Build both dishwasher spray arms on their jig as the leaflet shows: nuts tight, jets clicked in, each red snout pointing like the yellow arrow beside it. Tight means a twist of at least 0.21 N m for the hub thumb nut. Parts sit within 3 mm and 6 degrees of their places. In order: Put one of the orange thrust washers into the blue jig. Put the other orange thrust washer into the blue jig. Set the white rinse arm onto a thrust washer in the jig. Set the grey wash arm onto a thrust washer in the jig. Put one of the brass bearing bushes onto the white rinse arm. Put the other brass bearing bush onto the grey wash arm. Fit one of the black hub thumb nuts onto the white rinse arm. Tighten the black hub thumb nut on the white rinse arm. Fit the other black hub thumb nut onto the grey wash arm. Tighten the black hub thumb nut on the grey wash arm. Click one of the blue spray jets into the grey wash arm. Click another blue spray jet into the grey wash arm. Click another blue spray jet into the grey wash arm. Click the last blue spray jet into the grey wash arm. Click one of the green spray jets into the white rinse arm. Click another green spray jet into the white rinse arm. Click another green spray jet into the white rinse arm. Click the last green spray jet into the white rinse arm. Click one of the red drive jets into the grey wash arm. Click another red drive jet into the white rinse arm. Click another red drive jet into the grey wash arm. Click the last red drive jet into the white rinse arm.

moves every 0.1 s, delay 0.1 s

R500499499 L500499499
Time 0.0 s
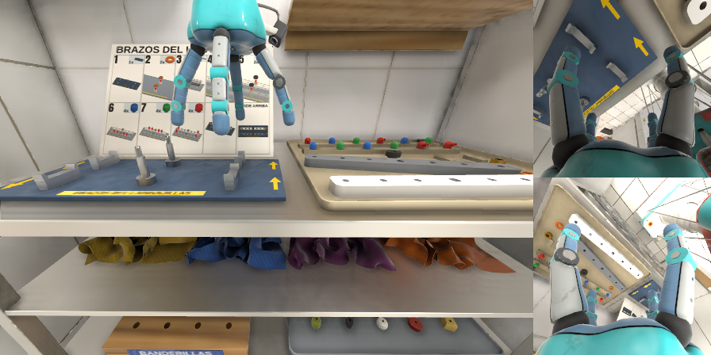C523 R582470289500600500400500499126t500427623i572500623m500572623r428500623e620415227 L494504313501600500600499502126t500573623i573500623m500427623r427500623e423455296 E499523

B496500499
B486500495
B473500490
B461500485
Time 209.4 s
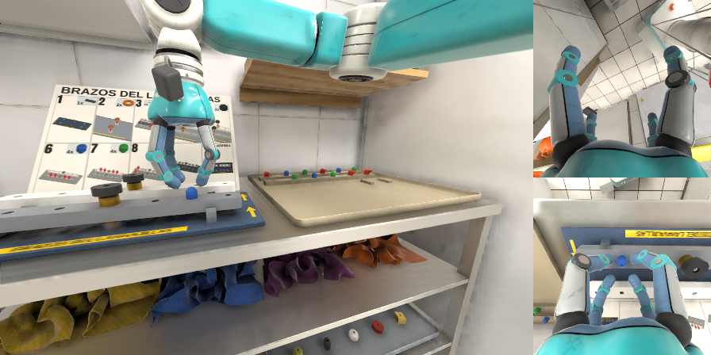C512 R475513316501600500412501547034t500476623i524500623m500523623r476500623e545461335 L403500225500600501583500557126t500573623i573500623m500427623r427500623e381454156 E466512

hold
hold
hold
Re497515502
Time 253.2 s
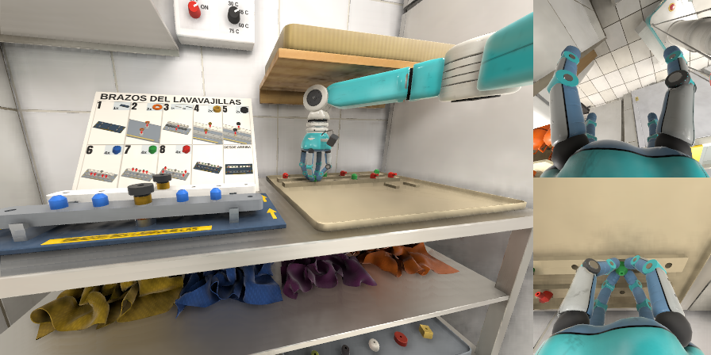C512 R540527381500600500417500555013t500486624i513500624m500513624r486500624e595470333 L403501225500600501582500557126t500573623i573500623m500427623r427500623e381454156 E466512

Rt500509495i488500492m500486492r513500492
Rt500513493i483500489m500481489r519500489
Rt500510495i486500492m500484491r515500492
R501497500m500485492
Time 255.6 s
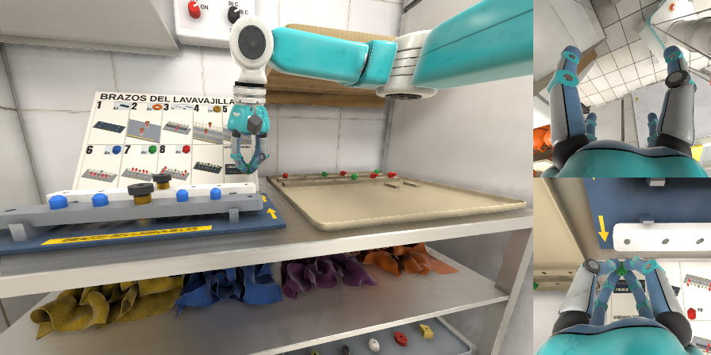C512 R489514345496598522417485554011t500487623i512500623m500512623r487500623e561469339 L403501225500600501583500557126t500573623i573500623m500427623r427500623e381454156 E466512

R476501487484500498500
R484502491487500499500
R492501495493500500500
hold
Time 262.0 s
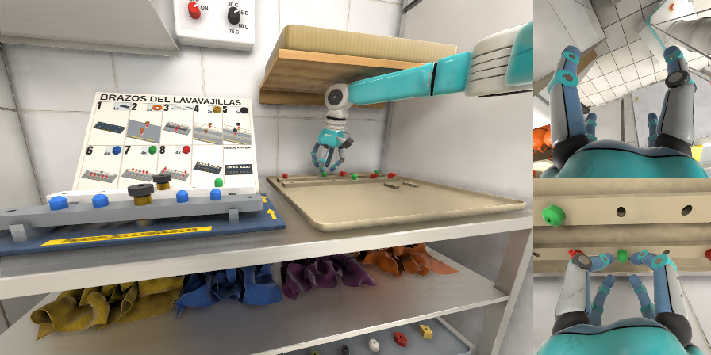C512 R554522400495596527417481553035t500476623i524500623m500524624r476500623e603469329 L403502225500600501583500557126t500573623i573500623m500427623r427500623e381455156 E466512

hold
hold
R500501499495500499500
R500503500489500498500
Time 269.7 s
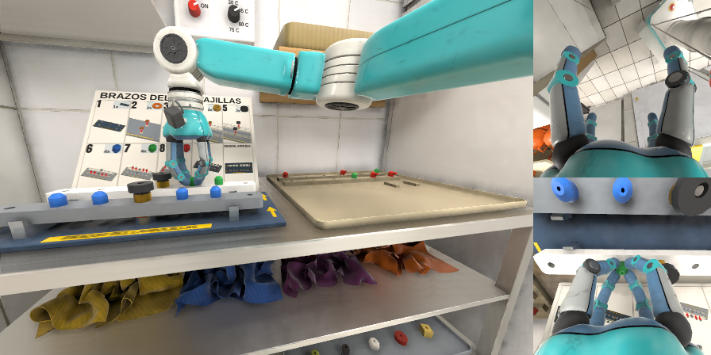C512 R468519337501600500416500555015t500485624i515500623m500514624r486500623e539473335 L403501225500600501583500556126t500573623i573500623m500427623r427500623e381454156 E466512

R501494499i500500499
R500494499
Ri499500499m500499499
Ri499500500
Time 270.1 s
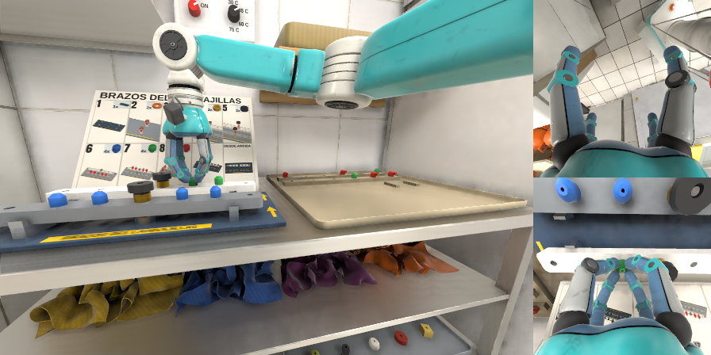C512 R467518337501600500416501555015t500485623i514500622m500514624r486500623e539473335 L403501225500600501583500557126t500573623i573500623m500427623r427500623e381454156 E466512

Rm500501499
hold
R501495499t500492500i508500500m500510500r491500500
R501488499501500500500t500490500i510500500m500510500r490500500
R505482500503501500500t500492500
R511479501504501499500i505500501
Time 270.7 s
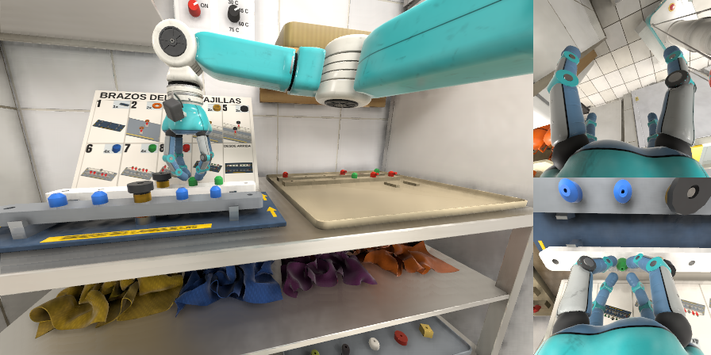C512 R468515337501600501416500555030t500478623i520500622m500521623r479500623e540470335 L403501225500600501583500557126t500573623i573500623m500427623r427500623e381454156 E466512

R522482504506501499500
R534487506509501498500
R544493509510501498500
R549498511510501498500e543492506
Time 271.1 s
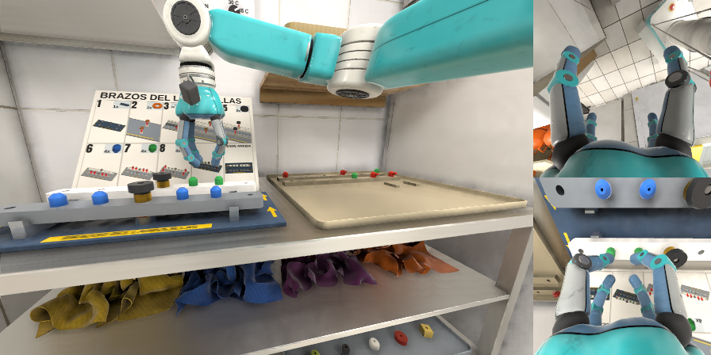C512 R479509340503599513417495556035t500476623i524500623m500524623r476500623e552467338 L403501225500600501583500557126t500573623i573500623m500427623r427500623e381454156 E466512

R551500512510502498500
R551502513509502498500
R550503515509502498500
R549502517508501498500
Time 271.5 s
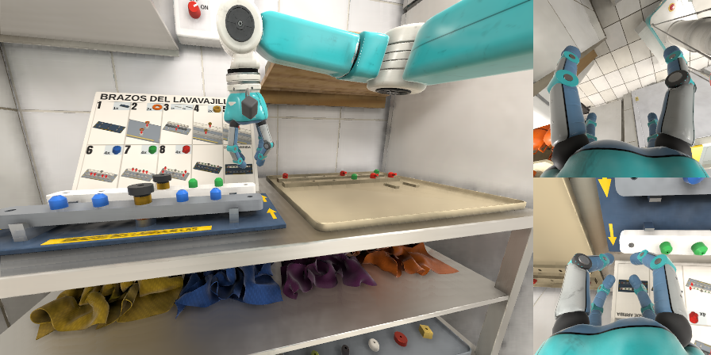C512 R501511346506596527418489557035t500476623i524500623m500524623r476500623e573466338 L403502225500600501583500556126t500573623i573500623m500427623r427500623e381454156 E466512

R549503518508501499500
R548504519507501500500
R548505520507501501500
R547506521506501502500
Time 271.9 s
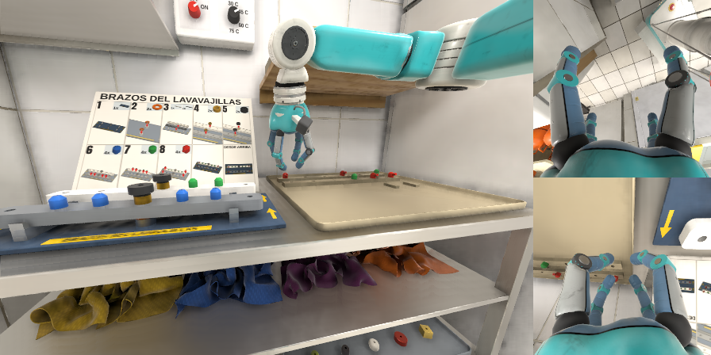C512 R520512354507593537419484556035t500476623i524500623m500524623r476500623e589465335 L403501225500600501583500556126t500573623i573500623m500427623r427500623e381454156 E466512

R546507522505501503500
R546508524505501504500
R544510523504501504500
R540511520501500504500
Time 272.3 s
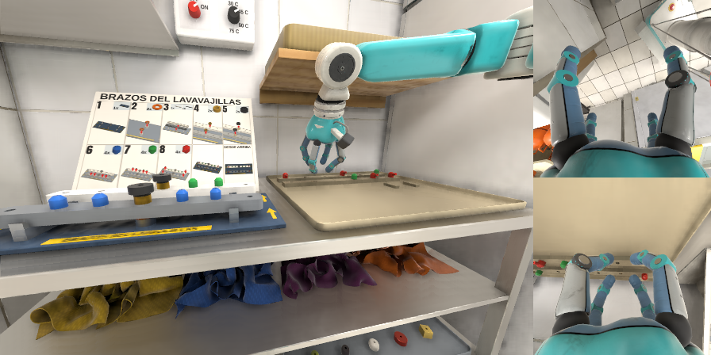C512 R543517365503589545421474556035t500476623i524500623m500524623r476500623e613462321 L403501225500600501583500557126t500573623i573500623m500427623r427500623e381454156 E466512

R531510515499500503500
R522508510498501501500
R513505505
hold
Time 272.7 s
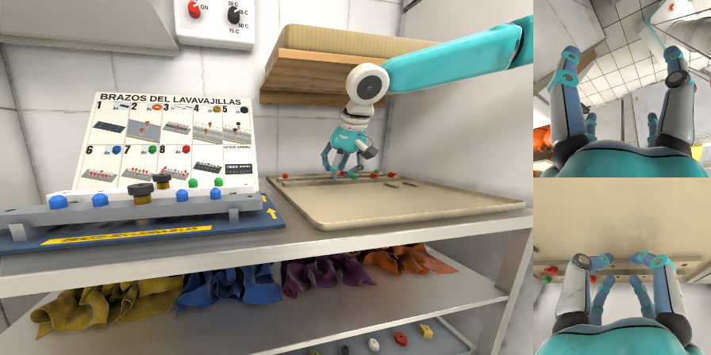C512 R554521371500590544422472557035t500476623i524500623m500524623r476500623e618460316 L403501225500600501583500557126t500573623i573500623m500427623r427500623e381454156 E466512

R502499500
R500498500
hold
B499500505
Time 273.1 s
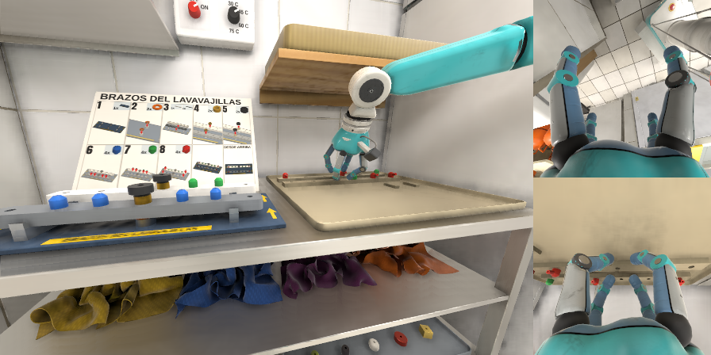C512 R555522371500590543422473557035t500476623i524500623m500524623r476500623e619460315 L403501225500600501583500557126t500573623i573500623m500427623r427500623e381454156 E466512

B497500517
B494500531
L501498497 B494501534
R500498499 B496502525
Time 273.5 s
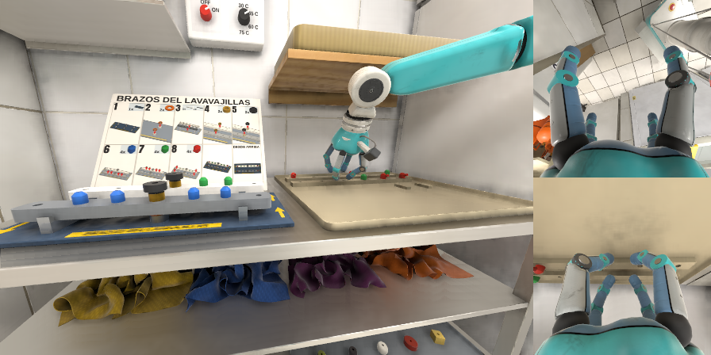C512 R555522371500590544422473557035t500476623i524500623m500524623r476500623e618460316 L403501225500600501582500557126t500573623i573500623m500427623r427500623e380454156 E466512

hold
R501499501 L500499502
R502498499
hold
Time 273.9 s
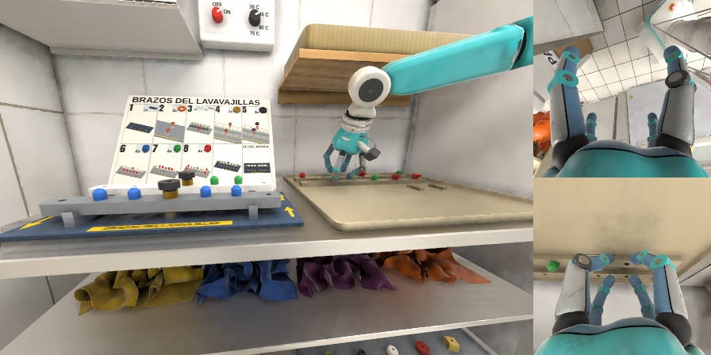C512 R555522372500590543422473557035t500476623i524500623m500524623r476500623e619460315 L403501225500600501583500556126t500573623i573500623m500427623r427500623e381454156 E466512

hold
hold
R507498501501499501500 B500500500
R516498502502497502500
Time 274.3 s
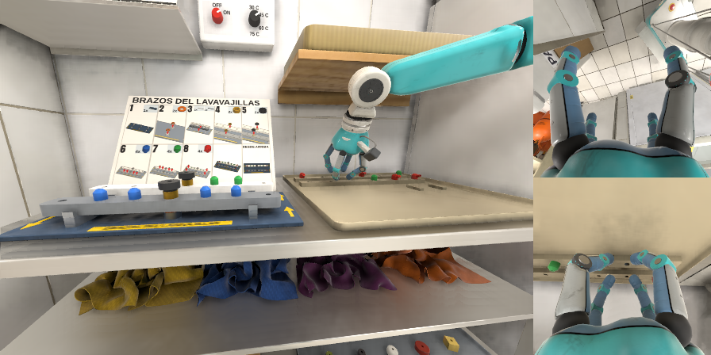C512 R556522372500590544422472556035t500476623i524500623m500524623r476500623e620460314 L403502225500600501583500557126t500573623i573500623m500427623r427500623e381454156 E466512

R527498502503495503500
R536497504502492505500
R543495508503489505500
R546493514504488505500
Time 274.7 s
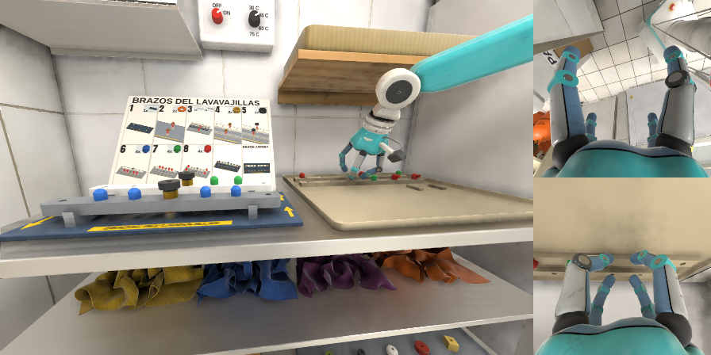C512 R568522374491588546419466548035t500476623i524500623m500524623r476500623e625455306 L403501225500600501583500556126t500573623i573500623m500427623r427500623e381454156 E466512

R546492520504488504500
R545492525505489502500
R544494526504492499500
R543495526503496497500
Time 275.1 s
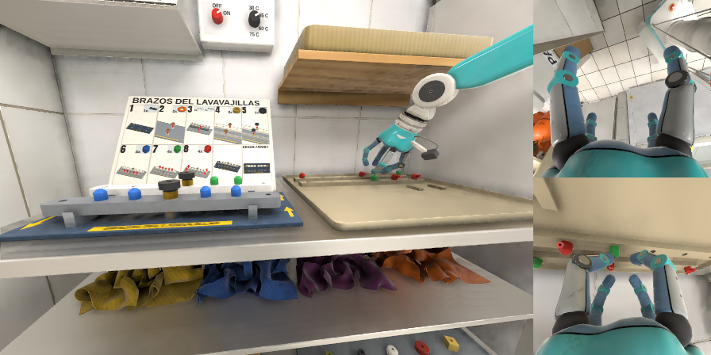C512 R590519384479584549414460531035t500476623i524500623m500524623r476500623e629449295 L403501225500600501583500556126t500573623i573500623m500427623r427500623e381454156 E466512

R542496525502501498500
R540499524501507499500
R535501522501512500500
R531502521501514500500
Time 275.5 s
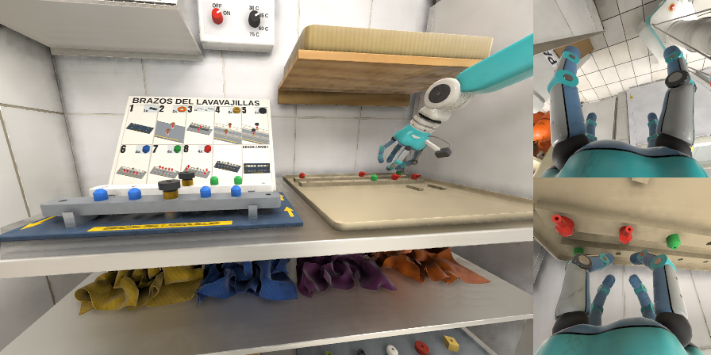C512 R607519395484584552416461538035t500476623i524500623m500524623r476500623e628452299 L403501225500600501583500557126t500573623i573500623m500427623r427500623e381454156 E466512

R528503519498514498500
R524504517494512496500
R519504513491508495500
R513504509491504495500
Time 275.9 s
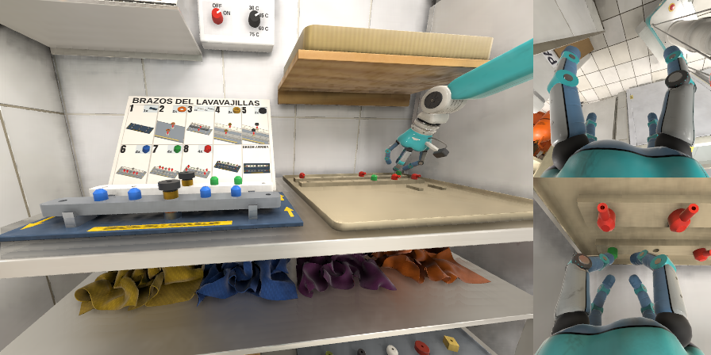C512 R618521402497588547422468554035t500476623i524500623m500524623r476500623e625457307 L403501225500600501583500557126t500573623i573500623m500427623r427500623e381454156 E466512

R507501504495502497500
hold
hold
hold
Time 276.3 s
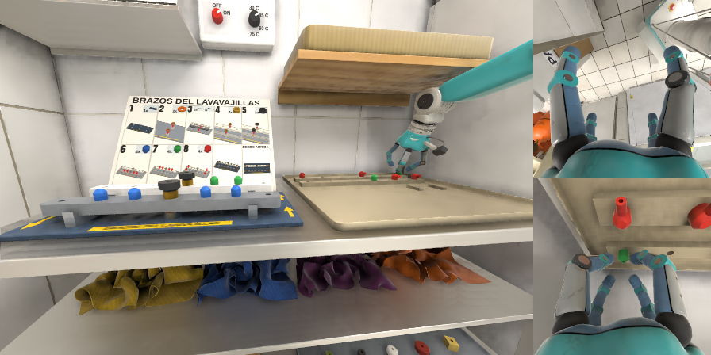C512 R620522403500590543422473557035t500476623i524500623m500524623r476500623e624459309 L403501225500600501582500557126t500573623i573500623m500427623r427500623e381454156 E466512

R500500501493500499500
R499502501487500499500
R498504502484500498500
R499505501483500498500
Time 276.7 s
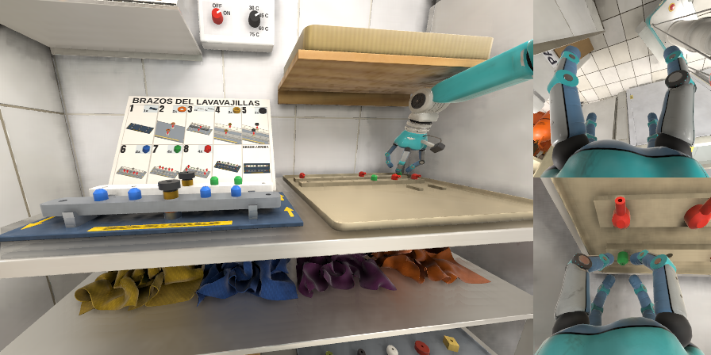C512 R620524404502596528422484561035t500476623i524500623m500524623r476500623e619464316 L403501225500600501583500556126t500573623i573500623m500427623r427500623e381454156 E466512

R500507500484501498500
R500508500487501499500
R500505500493500499500
hold
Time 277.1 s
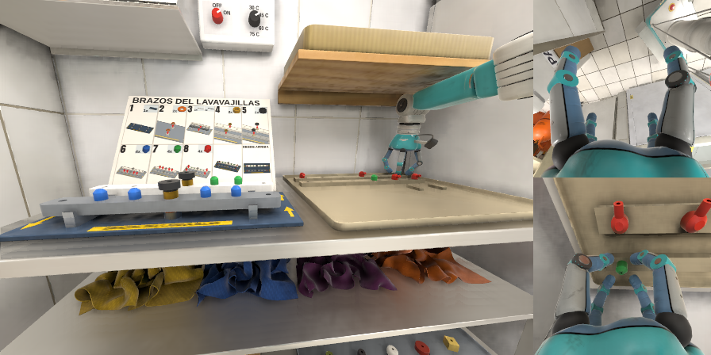C512 R620527403504599510422497563035t500476623i524500623m500524623r476500623e608471326 L403501225500600501583500557126t500573623i573500623m500427623r427500623e381454156 E466512

Ri501500500
Rt500504500i496500500m500496500r504500500
Rt500505500i495500500m500495500r505500500
Rt500505500i495500500m500495500r505500500
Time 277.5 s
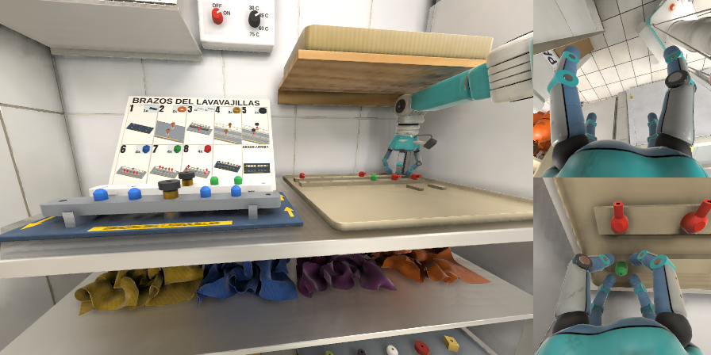C512 R620527403504599510422497563030t500479623i521500623m500522623r478500623e608471326 L403501225500600501583500557126t500573623i573500623m500427623r427500623e381454156 E466512

Rt500505500i495500500m500495500r505500500
Rt500505500i495500500m500495500r505500500
Rt500505500i495500500m500495500r505500500
Rt500505500i495500500m500494500r505500500
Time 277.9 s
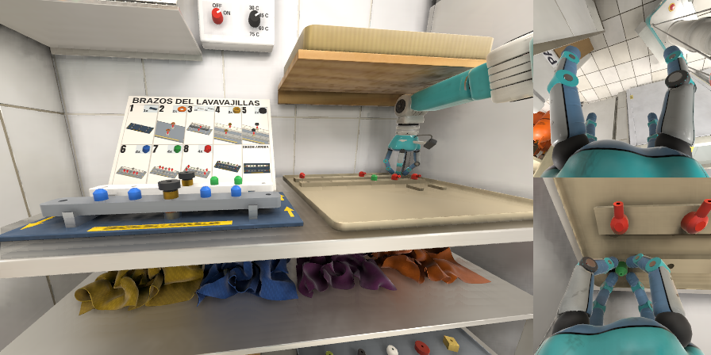C512 R620527403504599510422497563018t500485623i516500623m500516623r484500623e608471326 L403501225500600501583500557126t500573623i573500623m500427623r427500623e381454156 E466512

Rt500505500i495500500m500494500r505500500
Rt500502500i494500500m500494500r506500500
Rt500503498i496500498m500495497r505500498
Rt500508495i489500493m500487492r512500493
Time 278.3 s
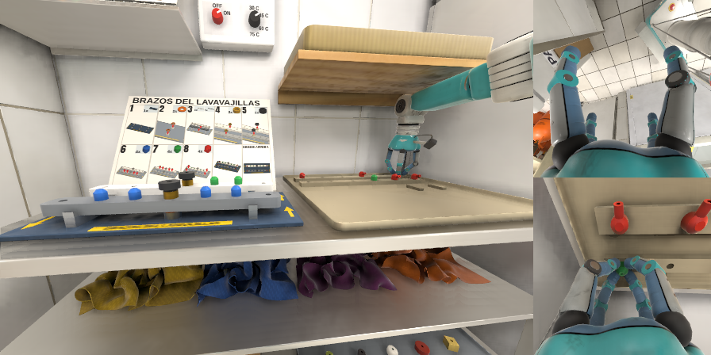C512 R620527403504599510422497563013t500487624i513500624m500513625r486500625e608471326 L403501225500600501583500556126t500573623i573500623m500427623r427500623e381454156 E466512

Rt500514492i482500488m500481488r519500488
Rt500514492i480500488m500480488r520500488
R500497499
R500492499
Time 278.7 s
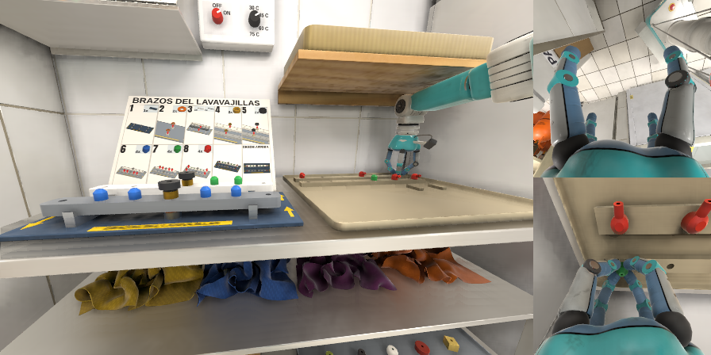C512 R620527403504599510422497563011t500488623i512500623m500512623r487500623e608471326 L403501225500600501583500557126t500573623i573500623m500427623r427500623e381454156 E466512

R501488499501500501500i482500489
R500490499507500502500e516487487
R499495499514499503500
R497496496517499504500
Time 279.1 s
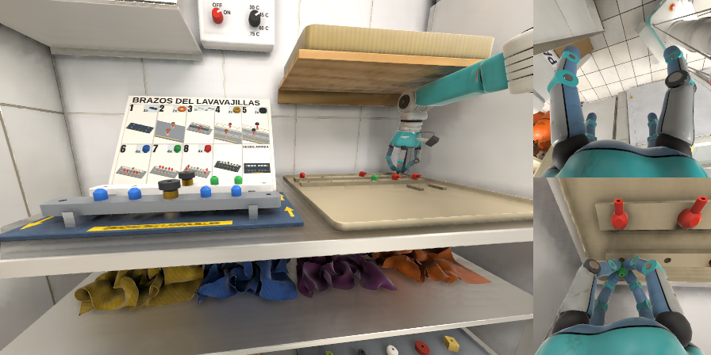C512 R620524404502598520422489562011t500488623i512500623m500512623r487500623e615466320 L403501225500600501583500557126t500573623i573500623m500427623r427500623e381454156 E466512

R493496495518498505500
R487495494518497505500
R481494491517496506500
R471493487514495506500
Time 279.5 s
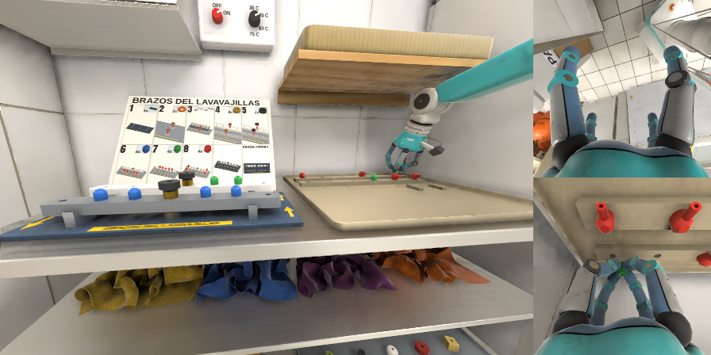C512 R615523402495590543421470554011t500488623i512500623m500512623r487500623e623459310 L403501225500600500583500557126t500573623i573500623m500427623r427500623e381454156 E466512

R461493484510494505500
R454493482506493504500
R451493480502493504500
R450494479499494503500
